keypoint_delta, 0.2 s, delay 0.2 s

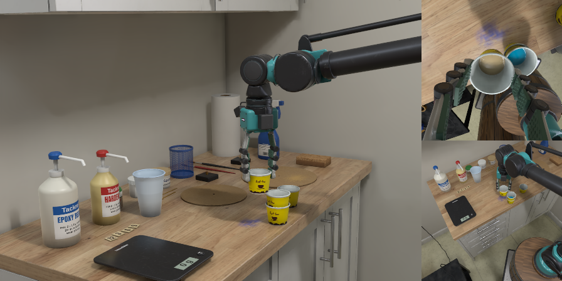R 113 381 1363, 0 100 0, 94 0 34, 56. Camera 525, 0 21 98, 100 2 0

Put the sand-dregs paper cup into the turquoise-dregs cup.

R548500522505500502497499499
